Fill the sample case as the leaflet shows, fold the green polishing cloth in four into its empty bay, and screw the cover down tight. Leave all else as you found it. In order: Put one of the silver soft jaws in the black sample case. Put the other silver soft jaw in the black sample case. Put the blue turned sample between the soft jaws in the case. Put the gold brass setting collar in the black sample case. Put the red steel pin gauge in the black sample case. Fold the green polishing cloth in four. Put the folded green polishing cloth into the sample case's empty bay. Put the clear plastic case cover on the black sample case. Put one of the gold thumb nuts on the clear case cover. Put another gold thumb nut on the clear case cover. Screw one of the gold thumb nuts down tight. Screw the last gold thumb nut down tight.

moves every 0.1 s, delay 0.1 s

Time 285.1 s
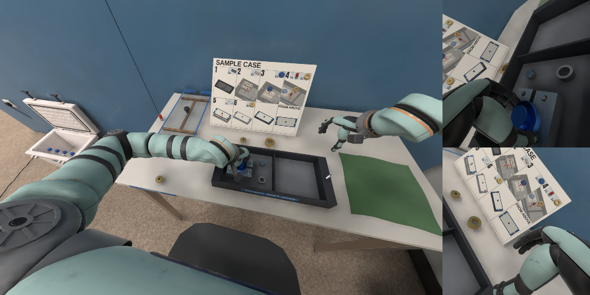C554 R586594329499600499491501600062t513502605i518576605m504576605e626519249 L517625323500600500431500428046t513491604i518433605m504434605e426582315 E514549

Lt500506500i500493500m500492500
Li500492500m500492500
Lt500505500i500493500m500492500
Lt500503500i500495500
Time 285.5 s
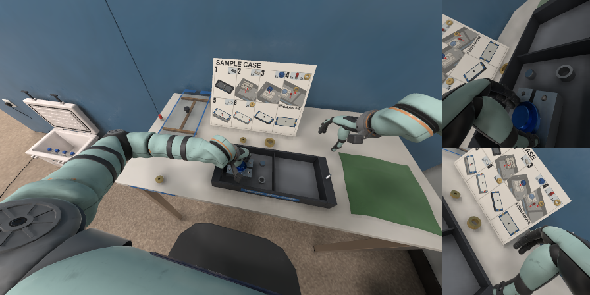C554 R586594329499600499491501600062t513502605i518576605m504576605e626519249 L517625323500600500431500428055t513496605i518427605m504427605e426582315 E514549

Lm499496501
Lm499498501
Li500501500
Lt500498500i500503500m500499501
Lt500497500
R497499501 L499496500t500498500i500501500
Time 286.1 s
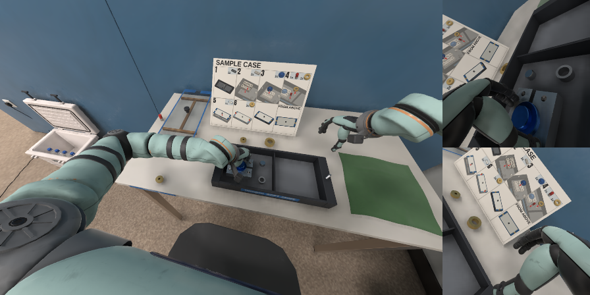C554 R586594329499600499491501600062t513502605i518576605m504576605e626519249 L517625323500600501431501428062t513498605i518424605m503424605e426582315 E514549

R494500504500499500500 L499487499500499500500t500495500i500503500m500502500
R492501506 L499477499500498500500t500493500i500505500m500505499
R491502506 L499470499499498501500t500492500i500505500
R490502506 L494468503499497501500t500498500m500503500
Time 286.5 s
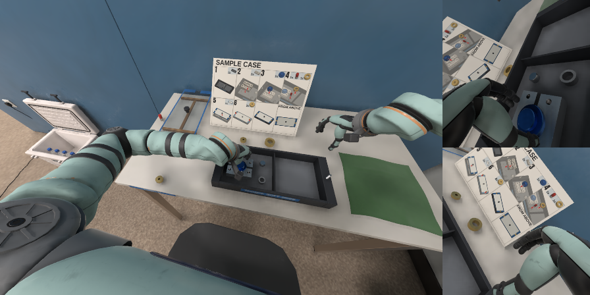C554 R584595331499600498490501599062t513502605i518576605m504576605e625519251 L517620323500600501432501427054t513493605i518428605m504426605e427580316 E514549

R490502507501499500500 L484468510500496500500t500499500i500502500
R489503508 L475476517500495500500t500495500i500505500m500503501
R487504508500499500500 L468489522500495500500t499500500i500501500m500500501
R486504509500499500500 L465497524500495500500t500496500i500503500m500502500
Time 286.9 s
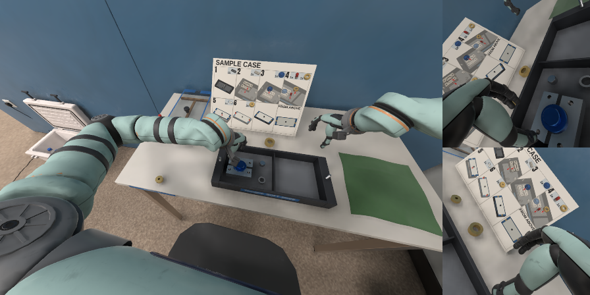C554 R580597334499600499489501599062t513502605i518576605m504576605e623520257 L511607328500600500436500423046t513489605i518432605m504429605e421570318 E514549

R484505511500498500500 L465499524500494500500t500502500i500499500m500502500
R484505513 L465498524500494500500t500501500
R485506513501499500500 L465497523500495501500m500502500
R485506513501498500500 L465497523500495501500
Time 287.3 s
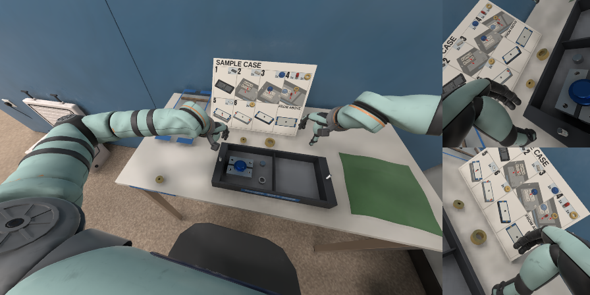C554 R574599340499600498487502599062t513502605i518576605m504576605e620522264 L496607338500600500443500418044t513488605i518433605m504431606e408566313 E514549

R484505513 L466498525501495500500
R485505512500499500500 L466499525501495500500t500499500i500501500m500501500
R487505512500499500500 L466498525500494500500
R487505512501498500500 L466499525500494500500t500497500i500502500
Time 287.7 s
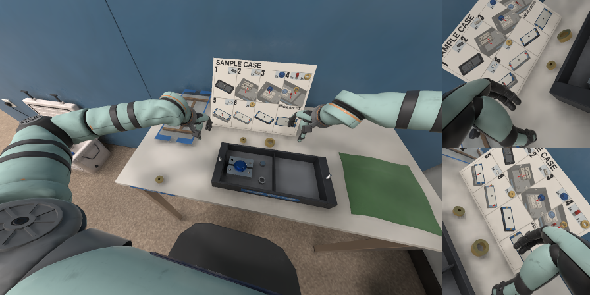C554 R567602346499600498485502599062t513502605i518576605m504576605e615525272 L480606350500600500449500414044t512489605i518432605m504432606e397562307 E514549

R487505511 L465499525501495500500t500499500i500501500m500501500
R488506509501499500500 L465499525500495501500t500498500i500502500
R490507508 L466499525500495501500t500500499i500501500m500501500
R492509508500499500500 L466499524501494500500t500498500i500502500
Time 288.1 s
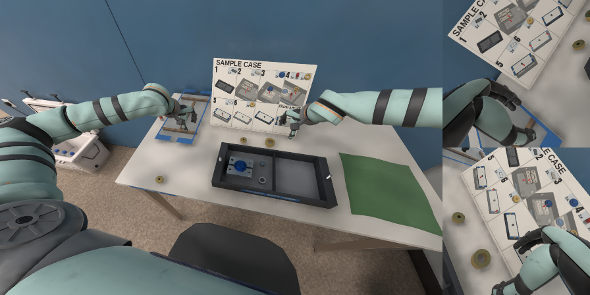C554 R561606351499600499483501598062t513502605i518576605m504576605e610528278 L465606361500600499457499410041t513487605i518434605m504433606e391558302 E514549

R493510507 L465498524501494500500t501500500i500501500m500501500
R493509505 L466498524500495500500t500498500i500502500
R494509504 L466499525500495500500t500500501i500501500m500502500
R495510503 L467499525501495501500t500498500i500502500
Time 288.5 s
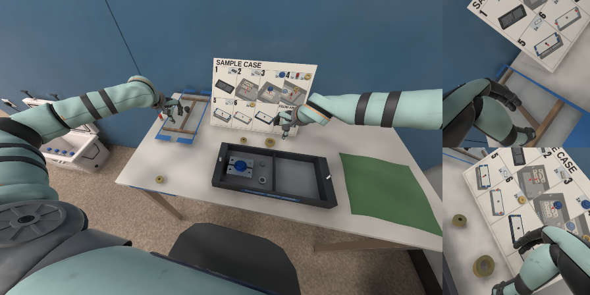C554 R558610355499600498482502598062t513502605i518576605m504576605e606531282 L449606373500600499464499407038t513486604i518436605m504434606e389556299 E514549

R497510502 L468498525501494501500t499500500i501500500
R498510501 L469497524501494501500t500499500i500501500m500501500
R499510501 L470498521501495500500i500499500
R498509501 L474502518501496500500i499500500
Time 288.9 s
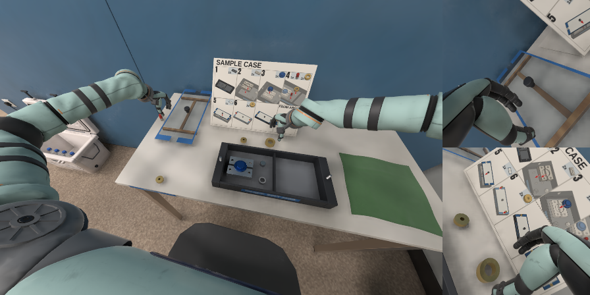C554 R556615356499600498482501598062t513502605i518576605m504576605e604535284 L434607384500600499472499404036t513485605i518437605m504436605e389556300 E514549

R497507500 L478508517500496501500e509505508
R498507500 L482512514500495501500
R499507501 L487515511501495501500
R499507501 L490516509501496501500
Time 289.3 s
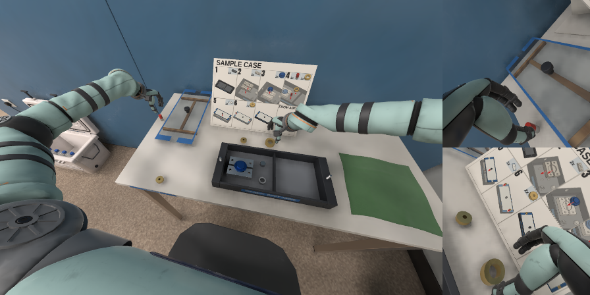C554 R555620357499600499482501598062t513502605i518576605m504576605e603539285 L423610392500600499479499402035t513484605i517437605m504436605e392558302 E514549

R500505500 L492514508501497500500i501500500
R500504499 L494512506501497500500
R499503499 L496509505500497501500
R499502499 L497505503500498501500
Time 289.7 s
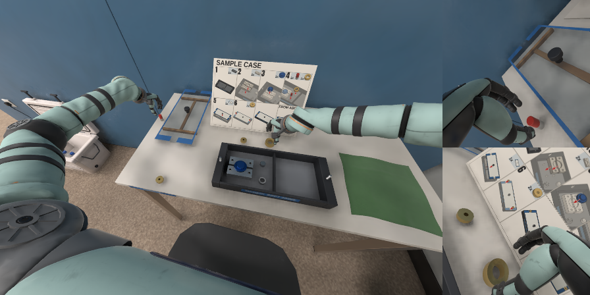C554 R554623358499600499482501598062t513502605i518576605m504576605e602541286 L419618396500600500484500401035t513484605i518437605m504436605e395562304 E514549

hold
R500499498
hold
hold
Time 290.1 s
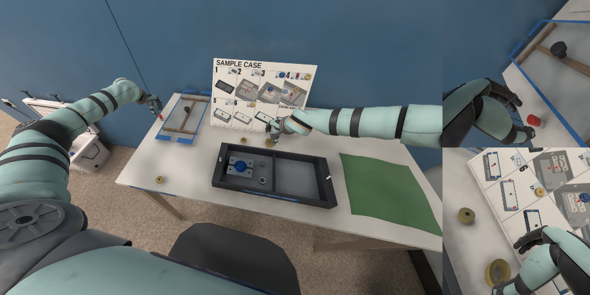C554 R554624358499600499482501598062t513502605i518576605m504576605e601542286 L418620398500600499486499401035t513484605i518437605m504436605e397563305 E514549

hold
hold
R502499498 L502497499
hold
hold
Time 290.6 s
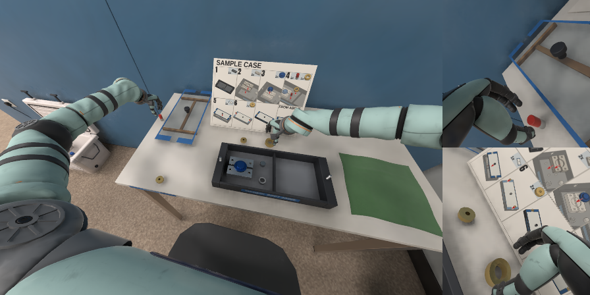C554 R554624358499600499482501598062t513502605i518576605m504576605e602542286 L419619398499600500486499401035t513484605i518437605m504436605e397563305 E514549

L501498498
R501498499 L501498498
R501499499t500501500i500499500m500499500
R501503499t500501500 L501501498
R501507499 L501504498i500501500m500501500
R502509499 L501506498
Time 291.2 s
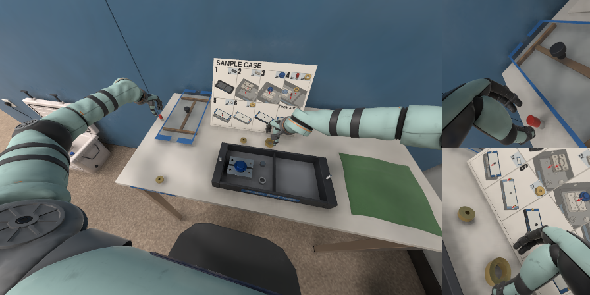C554 R554625358499600499482501598061t513503605i518576605m504576605e602542286 L419620398499600500486499401035t513484605i518437605m504436605e397564305 E514549

R502510499 L502506498
R501510499 L503505498
R501509499 L503504497t500499500
R502508499 L502504498
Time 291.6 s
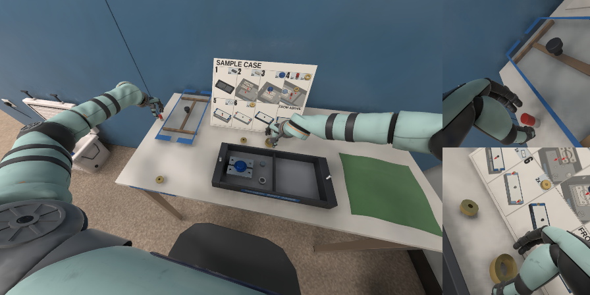C554 R555630358499600499482501598060t513503605i518576605m504576605e601546287 L419623397499600499486499401034t513484605i518438605m504437605e397565305 E514549

R502507500 L501504499
R501504500
L501499498
hold
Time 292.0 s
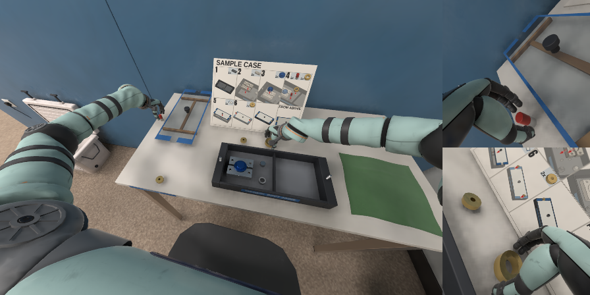C554 R555633359499600499482501598060t513503605i518576605m504576605e600549287 L420626397499600500486499401034t513484605i518438605m504437605e398566305 E514549

hold
Rt500502500i500497500m500497500 L500499499t500499500
Rt500504500m500498500 L499501499t500494499i500503499m500502499
Rt501516500i500490500m500495500 L500501499t500498500i500502500m500502500
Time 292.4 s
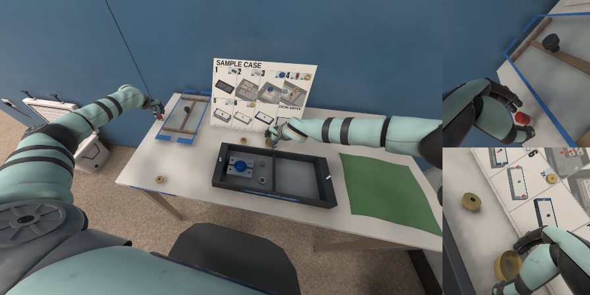C554 R555633359499600499482501598058t513504605i518574605m504574605e600549287 L419626397499600500486499401033t513483605i518438605m504437605e398567305 E514549

Rt500501500i500499500m500499500 L501499499t500496499i500503500m500502500
Rt500512499i500491500m500494500 Lt500502500i500500501
Rt499494500i500503500m500501500
Rt499500500i500498500m500498500 Lt500499500i500503500m500503500
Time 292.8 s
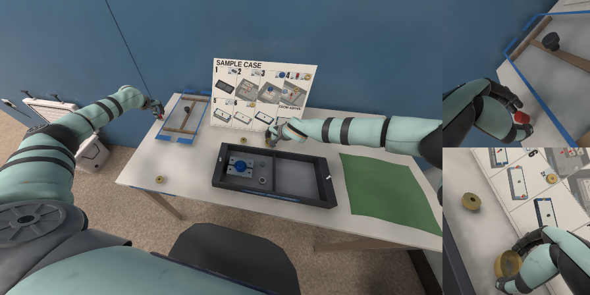C554 R555633359499600499482501598043t513513605i518567606m504570605e600549287 L419627397499600500486499401028t513481604i518440606m504439605e398567305 E514549

Rt500497500m500495500 Lt500496500i500507499m500505500
Ri500500499m500495500 Lm500505500
Ri500501500m500495500 Lt500496500i500505500m500505500
Rm500495500 Lt500496500i500504500m500505500
